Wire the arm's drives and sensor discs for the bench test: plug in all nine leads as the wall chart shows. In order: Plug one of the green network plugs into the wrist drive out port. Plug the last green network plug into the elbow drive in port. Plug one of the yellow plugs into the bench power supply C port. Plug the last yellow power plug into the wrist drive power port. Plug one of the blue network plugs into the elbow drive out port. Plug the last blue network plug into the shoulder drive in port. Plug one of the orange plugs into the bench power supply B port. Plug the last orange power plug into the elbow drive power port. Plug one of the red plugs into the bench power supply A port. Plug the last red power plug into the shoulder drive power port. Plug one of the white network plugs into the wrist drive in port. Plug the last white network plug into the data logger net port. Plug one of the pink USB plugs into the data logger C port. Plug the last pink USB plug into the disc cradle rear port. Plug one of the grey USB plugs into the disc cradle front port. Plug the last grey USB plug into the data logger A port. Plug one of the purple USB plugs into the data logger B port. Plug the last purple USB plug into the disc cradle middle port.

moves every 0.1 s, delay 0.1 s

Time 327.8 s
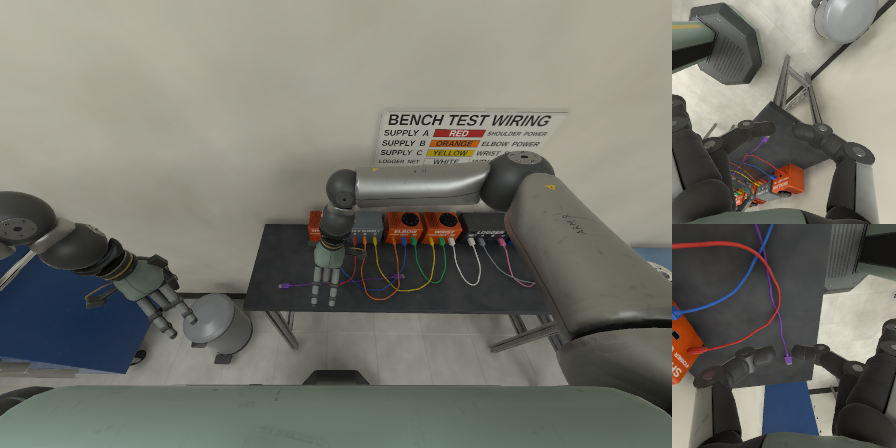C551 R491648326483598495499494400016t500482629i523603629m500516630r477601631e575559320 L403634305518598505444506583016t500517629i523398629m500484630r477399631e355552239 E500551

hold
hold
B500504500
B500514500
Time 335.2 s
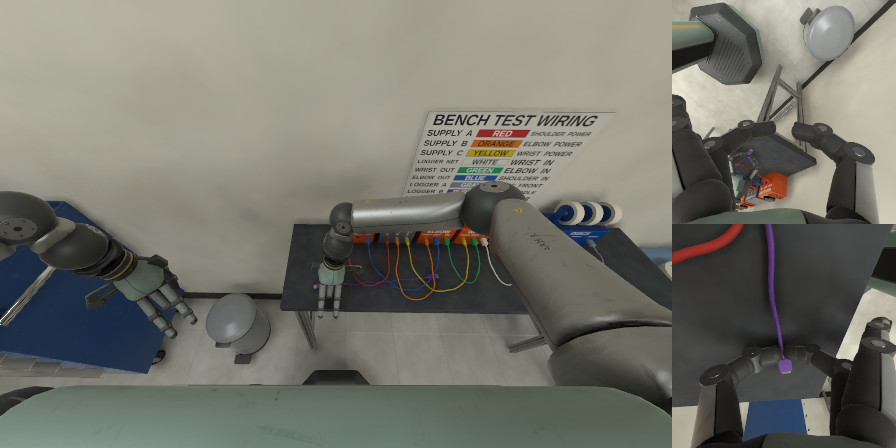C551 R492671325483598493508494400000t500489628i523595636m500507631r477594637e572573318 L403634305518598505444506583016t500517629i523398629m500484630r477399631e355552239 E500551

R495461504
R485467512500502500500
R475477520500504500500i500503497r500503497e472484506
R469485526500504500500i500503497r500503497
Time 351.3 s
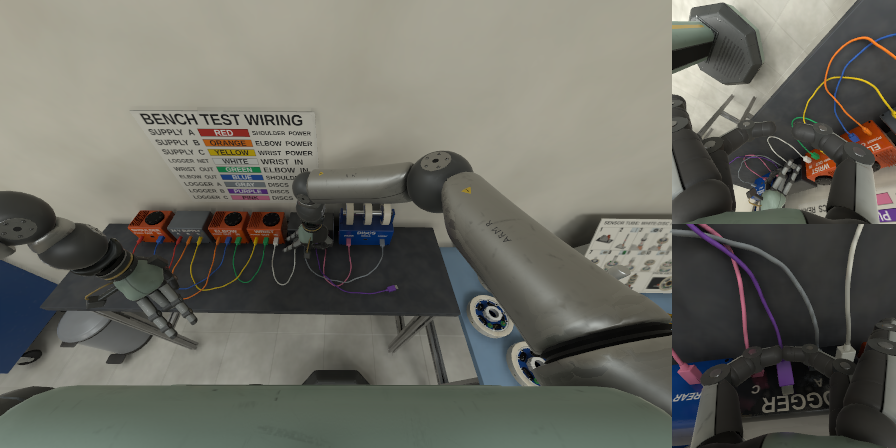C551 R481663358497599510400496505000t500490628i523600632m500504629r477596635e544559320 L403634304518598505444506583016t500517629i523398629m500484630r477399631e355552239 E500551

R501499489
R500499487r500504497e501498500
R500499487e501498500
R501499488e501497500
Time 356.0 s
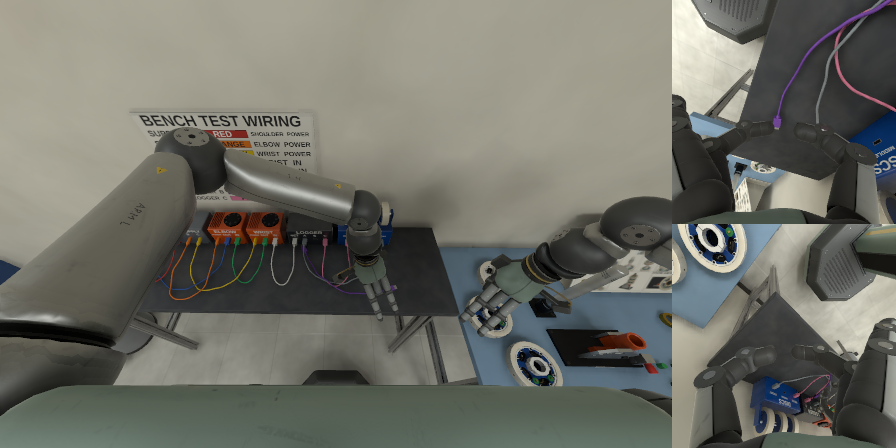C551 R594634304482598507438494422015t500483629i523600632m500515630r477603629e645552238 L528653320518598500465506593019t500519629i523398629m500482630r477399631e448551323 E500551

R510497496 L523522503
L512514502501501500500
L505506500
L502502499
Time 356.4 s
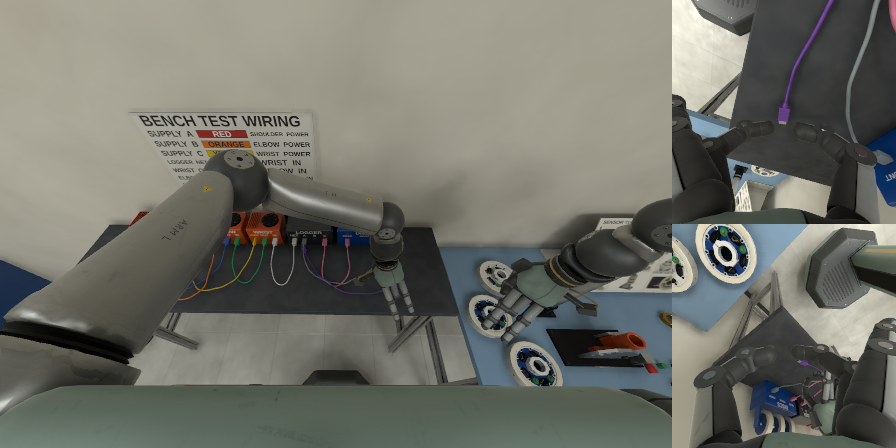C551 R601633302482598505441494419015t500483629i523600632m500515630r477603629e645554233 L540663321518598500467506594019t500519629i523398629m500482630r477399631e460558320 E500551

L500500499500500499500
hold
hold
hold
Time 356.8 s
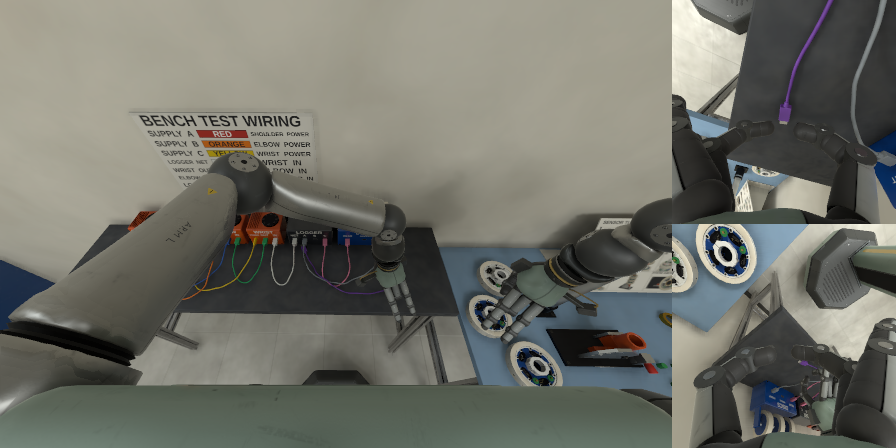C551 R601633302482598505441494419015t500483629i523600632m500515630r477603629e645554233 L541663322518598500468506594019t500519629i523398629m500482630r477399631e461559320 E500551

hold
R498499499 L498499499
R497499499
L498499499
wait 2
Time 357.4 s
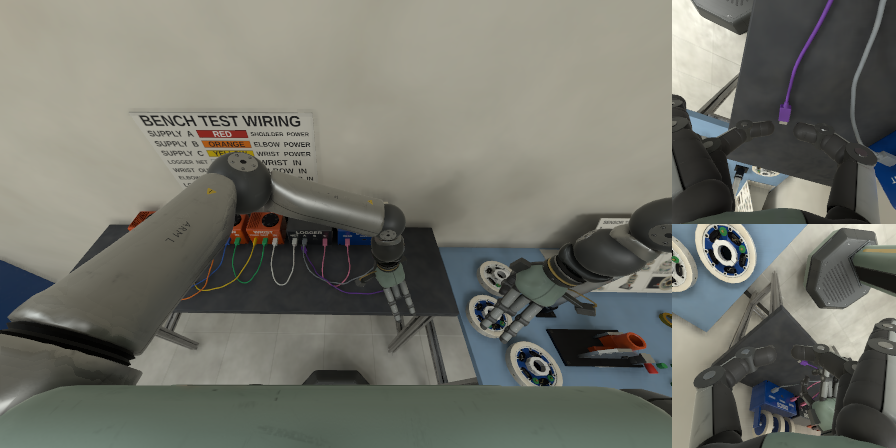C551 R600633302482598505441494420015t500483629i523600632m500515630r477603629e645554233 L540663322518598500468506594019t500519629i523398629m500482630r477399631e461559320 E500551

L498507498500501500500t500498500m500501500
L496515497500503500500m500502500r500499499e504505499
L496520497500503500500t500495498i500503503m500506497r500501500e505509498
L497520497501503500500t500499500i500499500m500501500r500499498
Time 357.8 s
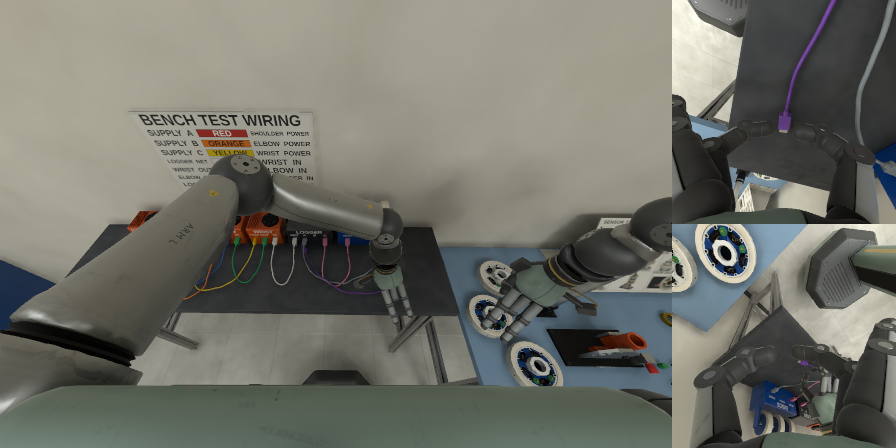C551 R600632302482598505441494420015t500483629i523600632m500515630r477603629e645553233 L539667321518598499470506595017t500518629i523398629m500483630r477399631e461559320 E500551

L498517498t500497499i500502502m500505498r500499499
R499499499 L498512498t500501501i500499499m500498502
L499505499r500498498
Lr500496496
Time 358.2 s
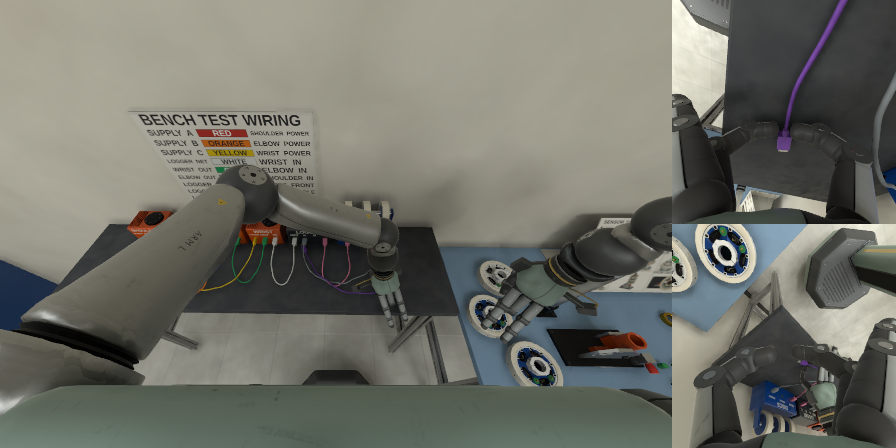C551 R600632302482598505441494420015t500483629i523600632m500515630r477603629e645554233 L539674321518598500472505596012t500516627i523400631m500486630r477402633e462564319 E500551

Lt500502502
Lt500503502
Lt500500502m500501501
L500501500t500496501m500504500
L501500500m500505500
Lm500505500
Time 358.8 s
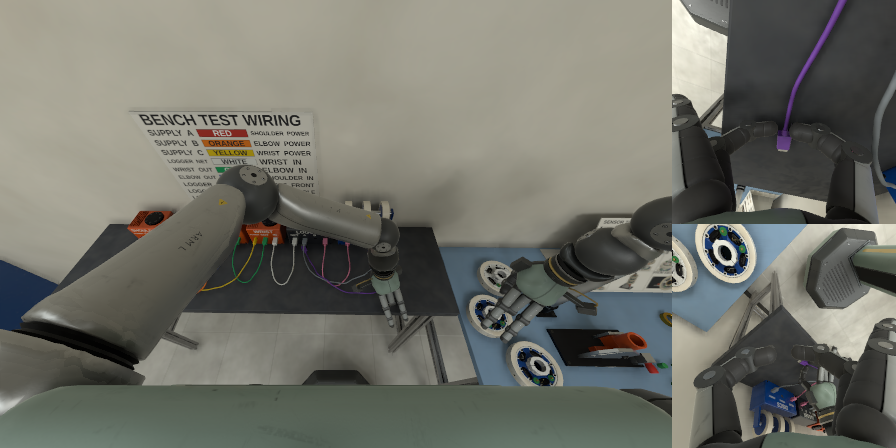C551 R600632302482598505441494420015t500483629i523600632m500515630r477603629e645554233 L539674321518598500472505596010t500514628i523399631m500487630r477402634e463564319 E500551

L501500499t500497501m500505500
Lm500504500
Lt500498501m500504500
Lt500501500m500502499
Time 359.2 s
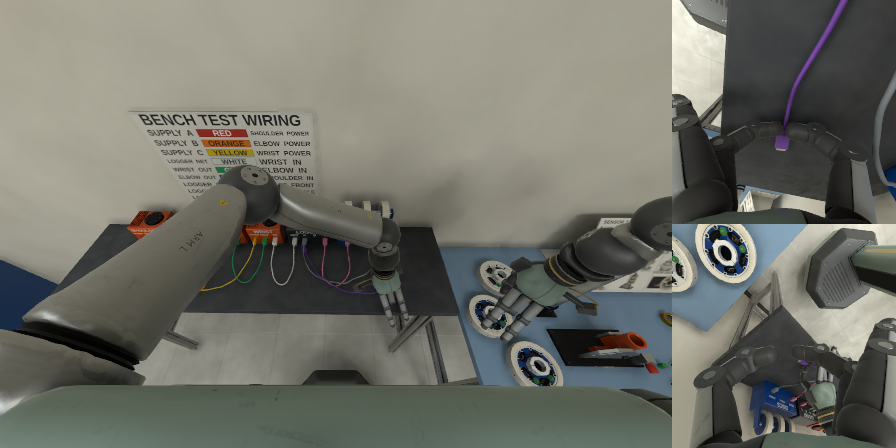C551 R600632302482598505441494420015t500483629i523600632m500515630r477603629e645554233 L540674321518598500472505596001t500511628i523399631m500492631r477402634e463564319 E500551

Lt500498499i500500499m500505497r500497497
Li500501501m500505497r500498498
Li500502501r500499499
Li500501500
Lr500498498
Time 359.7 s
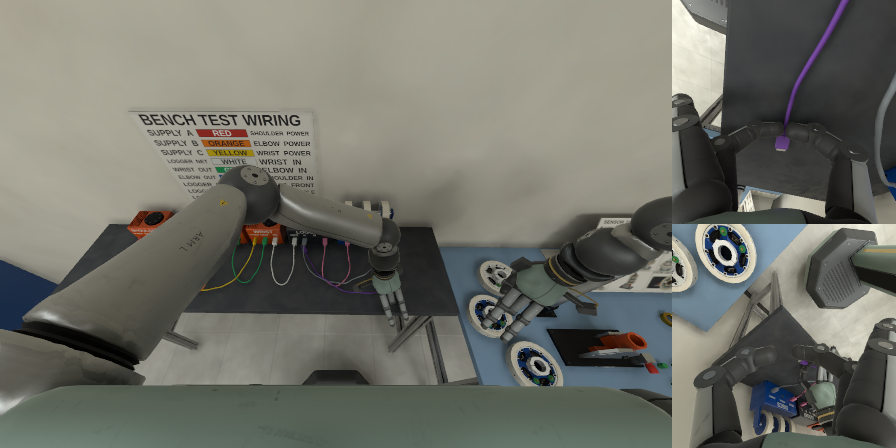C551 R600632302482598505441494420015t500483629i523600632m500515630r477603629e645554233 L540674321518598500472505596001t500511628i523402633m500493630r477404635e463564319 E500551

Li500504503r500498498
Li500503503
hold
Li500502501
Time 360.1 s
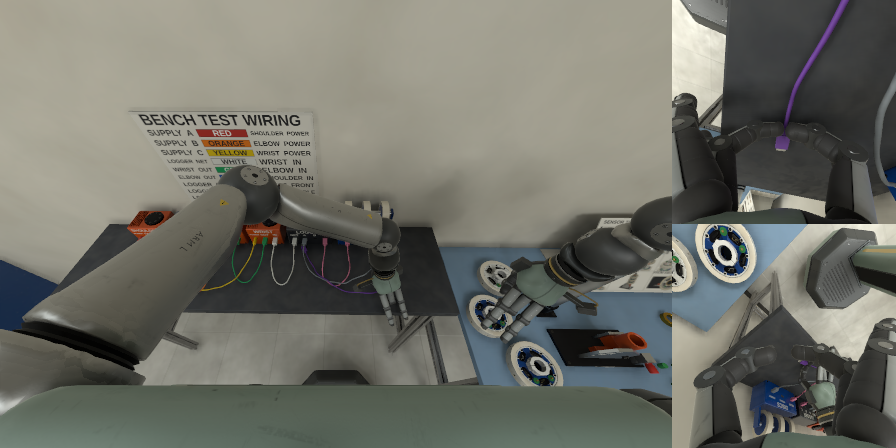C551 R600632302482598505441494420015t500483629i523600632m500515630r477603629e645554233 L540674321518598500472505596001t500511628i523405635m500493630r477407637e463564319 E500551

Li500501500
hold
hold
Li500492494r500496497
hold
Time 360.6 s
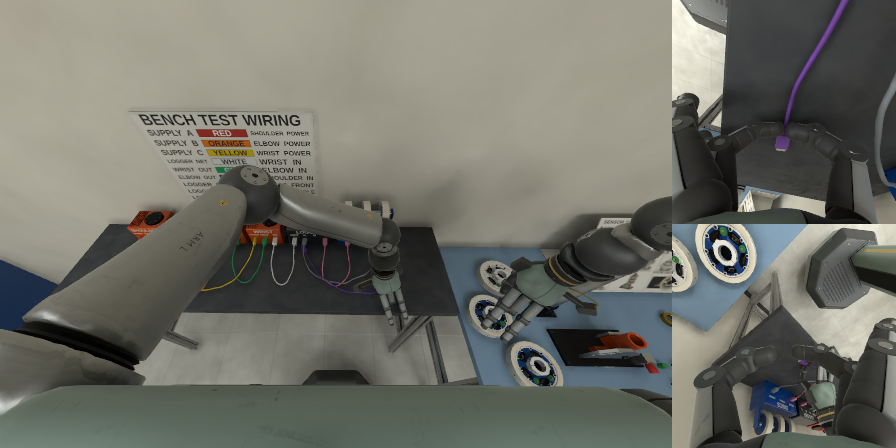C551 R600632302482598505441494420015t500483629i523600632m500515630r477603629e645554233 L540674321518598500472505596001t500511628i523406635m500493630r477407637e463564319 E500551

Li500493495
Li500496496r500497497
Lr500497497
Li500497497
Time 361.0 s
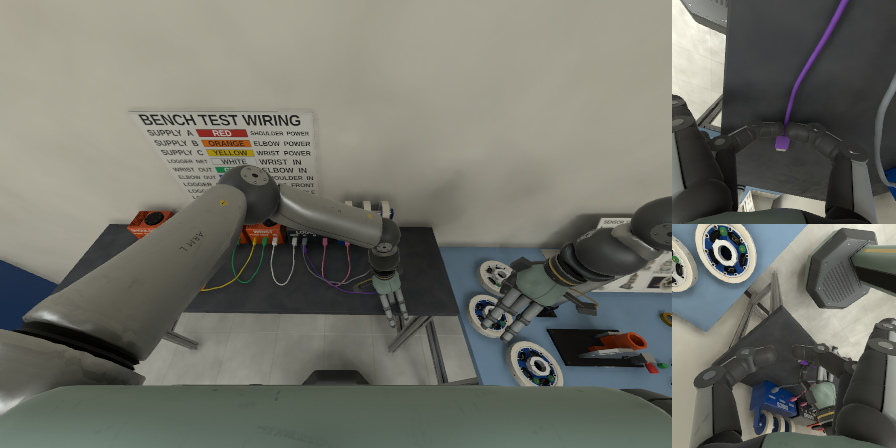C551 R600632302482598505441494420015t500483629i523600632m500515630r477603629e645554233 L540674321518598500472505596001t500511628i523398629m500493630r477405636e463564319 E500551

Li500497497r500496497
hold
hold
L499492499
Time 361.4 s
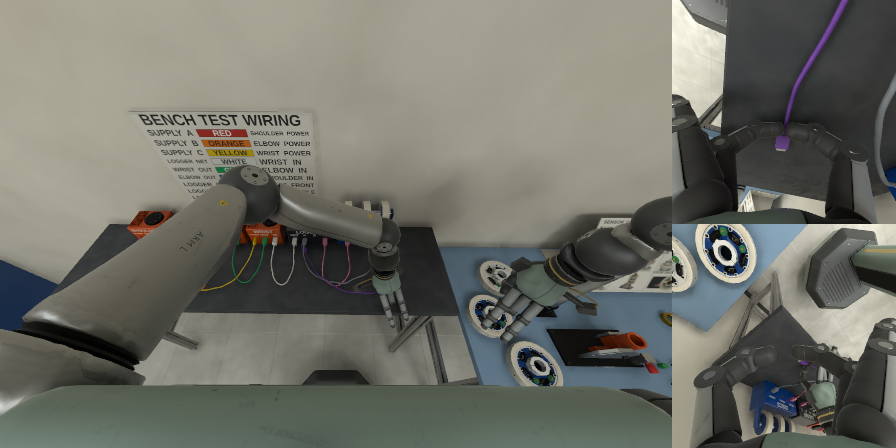C551 R600632302482598505441494420015t500483629i523600632m500515630r477603629e645554233 L540674321518598500472505596001t500511628i523398630m500493630r477403634e463564319 E500551

L499481498
L499468499r500497497
L500459497499501500500
L505459492499507500500r500497497
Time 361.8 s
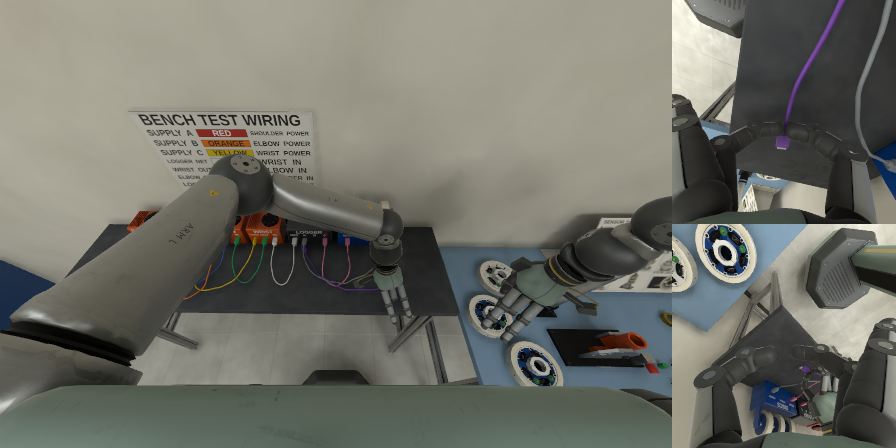C551 R600632302482598505441494420015t500483629i523600632m500515630r477603629e645554233 L540664321518598500472505596001t500511628i523399630m500493630r477402633e461560320 E500551

L509461488500511500500
L509460490500510500500r500497497e507471499
L505457494500507500500
L501457497500504500500
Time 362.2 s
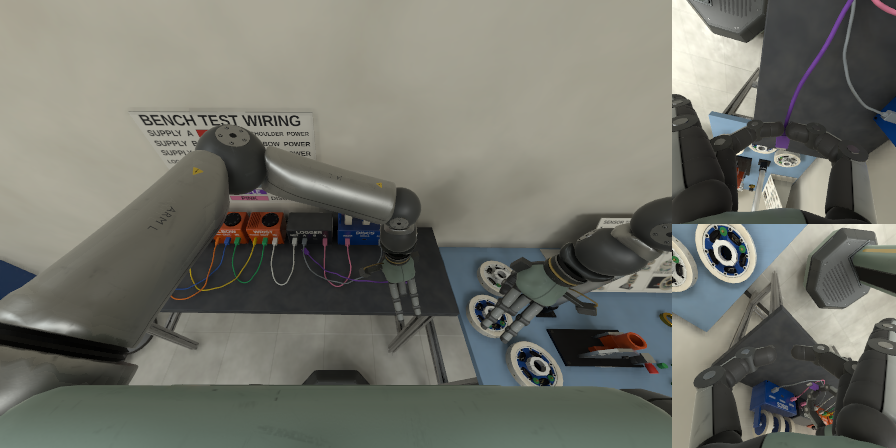C551 R600633302482598505441494420015t500483629i523600632m500515630r477603629e645554233 L543647317518598497485506599001t500511628i523399630m500493630r477403634e462548321 E500551

R498499499 L500457498500503500500
L500456498499503500500
L500457499499503500500
L500460499
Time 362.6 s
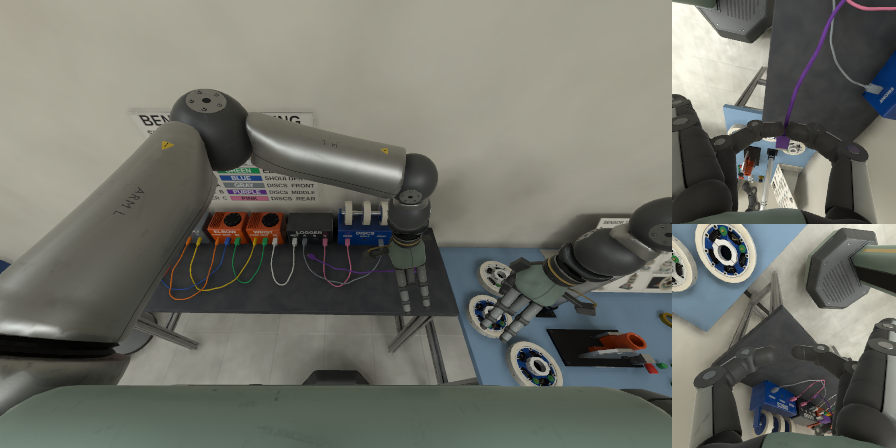C551 R600633302482598505441494419015t500483629i523600632m500515630r477603629e645554233 L544628317518598496490506599001t500511628i523399630m500493630r477404635e460537320 E500551

L500463498500502501500
L500467498
L499471498500501500500
L499475499e500484495
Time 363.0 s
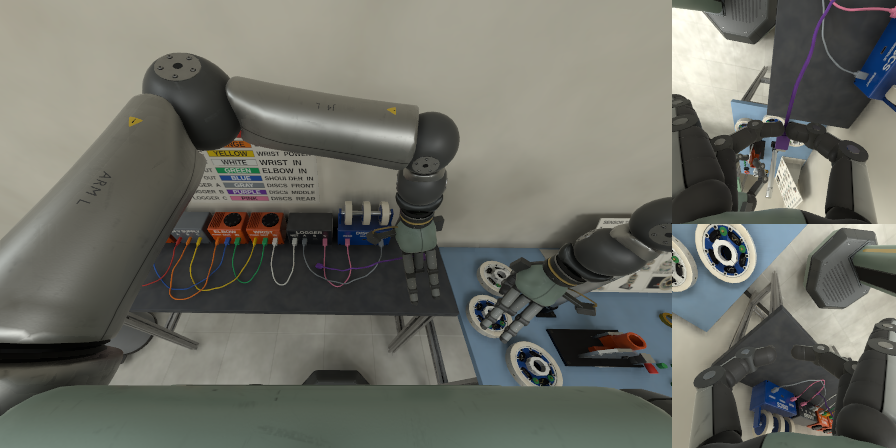C551 R600633302482598505441494420015t500483629i523600632m500515630r477603629e645554233 L544613317517598495493506600001t500511628i523399630m500493630r477404635e459527318 E500551

L499478499
L499480499
L499482499
L499482499e501483493
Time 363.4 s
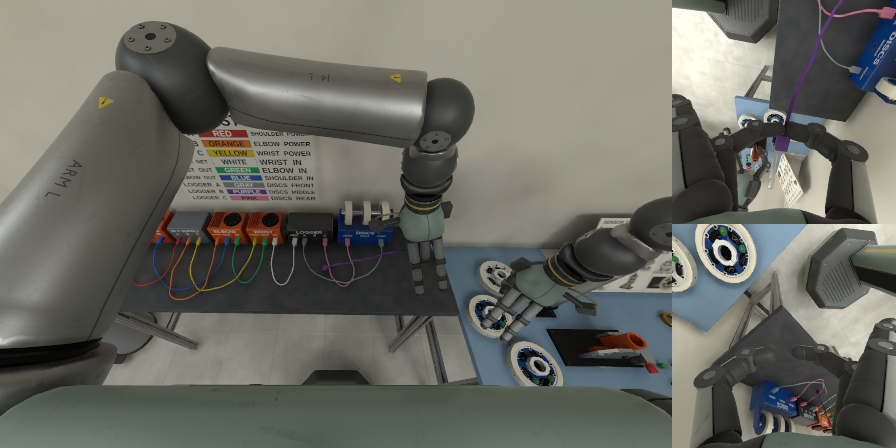C551 R600632302482598505441494420015t500483629i523600632m500515630r477603629e645554233 L544604317518598495493506600000t500511628i523399630m500493630r477404635e458521317 E500551

L499482499e501479491
L499482499e501483492
L499482499
L499484499
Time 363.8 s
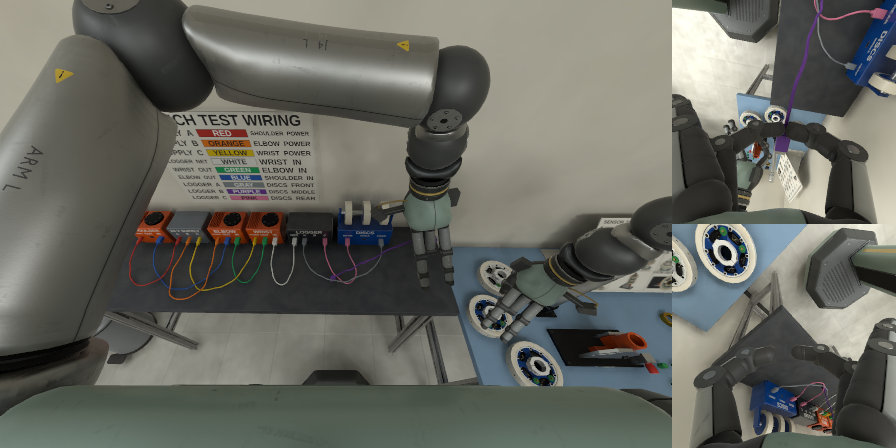C551 R600632302482598505441494420015t500483629i523600632m500515630r477603629e645554233 L544596317518598495493506600000t500511628i523399630m500493630r477404635e458513314 E500551

L498487498
L498492499
L499496499
hold
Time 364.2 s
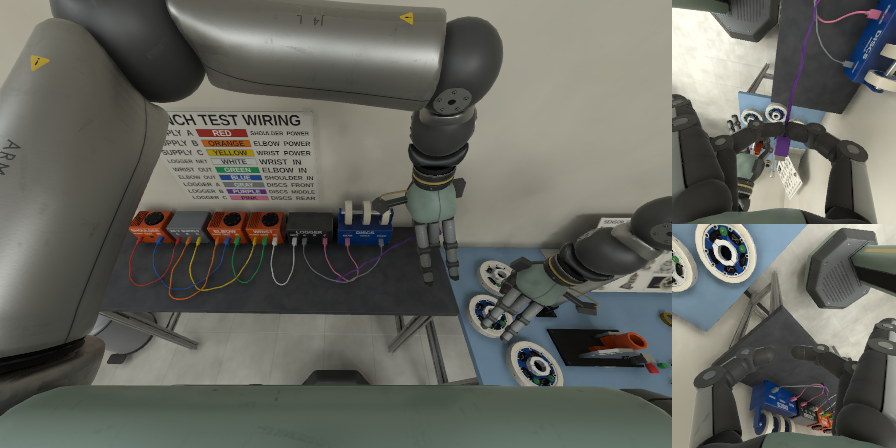C551 R600632302482598505441494420015t500483629i523600632m500515630r477603629e645554233 L544591317518598495493506600000t500511628i523399630m500493630r477404635e457510312 E500551

hold
hold
hold
L492500502
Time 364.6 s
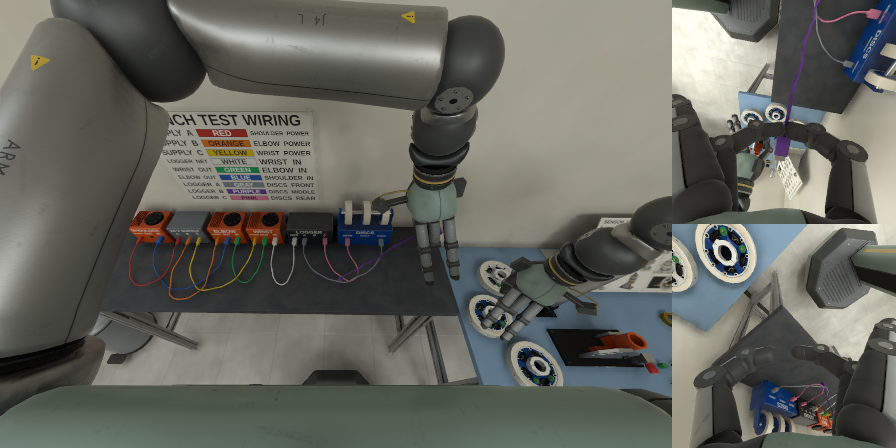C551 R600632302482598505441494420015t500483629i523600632m500515630r477603629e645554233 L544591317517598495493506600000t500511628i523399630m500493630r477404635e458510312 E500551

L484499506
L477498509
L472498512
L470499513
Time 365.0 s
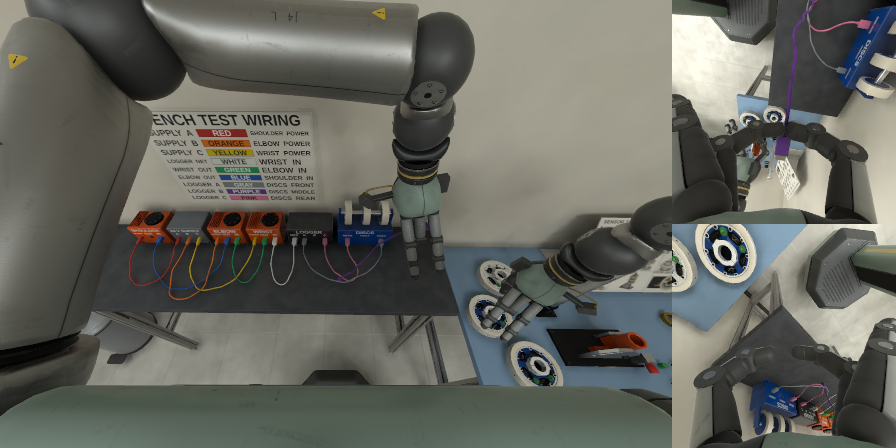C551 R600632302482598505441494420015t500483629i523600632m500515630r477603629e645554233 L537591320518598495493506600000t500511628i523399630m500493630r477404635e452510313 E500551

L471499513
L472498513
L473498513
L474497513
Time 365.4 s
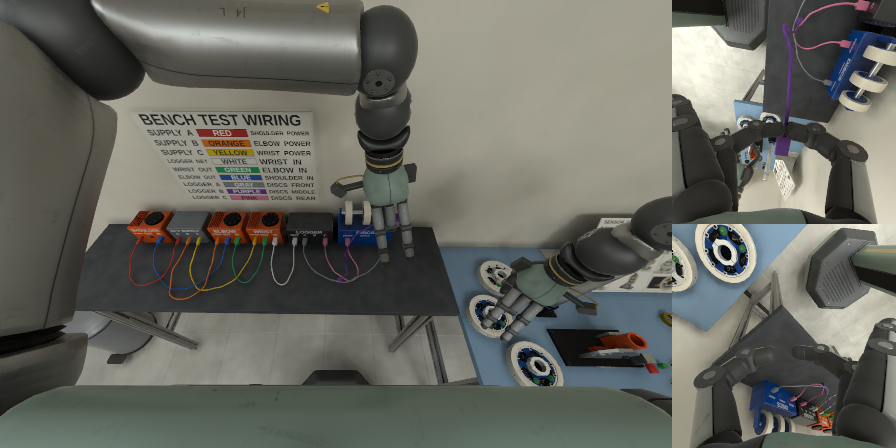C551 R600632302482598505441494420015t500483629i523600632m500515630r477603629e645554233 L525591327518598495493506600000t500511628i523399630m500493630r477404635e441511314 E500551

L475497513
L477498513
L478498513
L478497513e488495496
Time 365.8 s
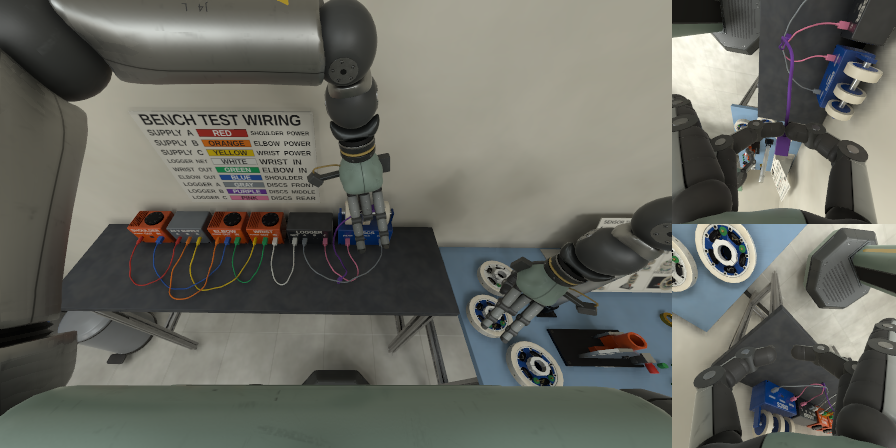C551 R600632302482598505441494420015t500483629i523600632m500515630r477603629e646554233 L515590333518598495493506600000t500511628i523399630m500493630r477404635e433511314 E500551

L478497514e489490494
L477497514e490489493
L478497513e490493494
L480495511
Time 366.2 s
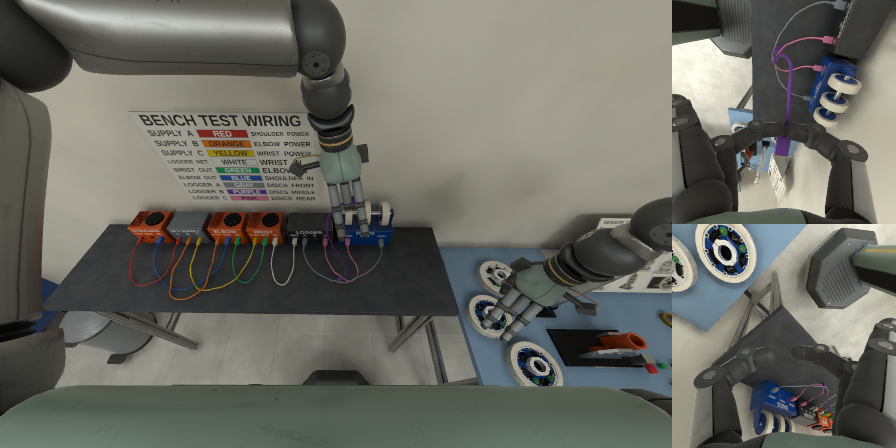C551 R600632302482598505441494420015t500483629i523600632m500515630r477603629e646554233 L506590339518598495493506600000t500511628i523399630m500493630r477404635e426508311 E500551

L482491511
L489486506
L495482501
L499479499
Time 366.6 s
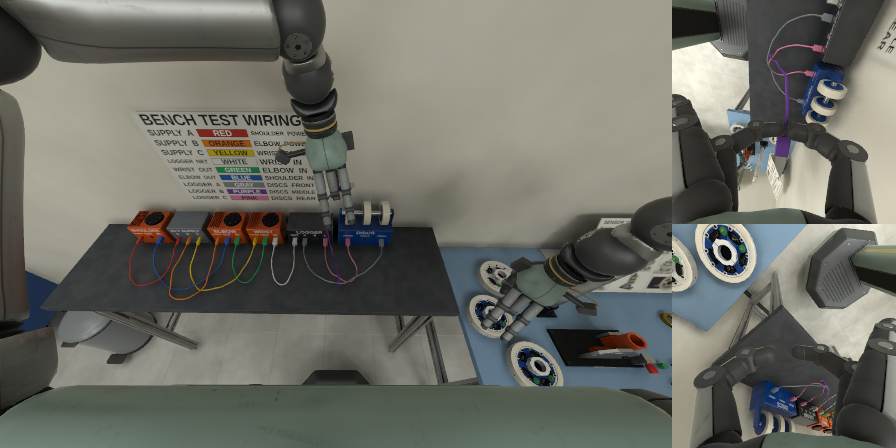C551 R601632302482598505441494420015t500483629i523600632m500515630r477603629e646554233 L501585343518598495493506600000t500511628i523399630m500494630r477404635e423506309 E500551

L500480498
L499482498r500496497e505488493
L498485499e505488493
L498491499e504492496
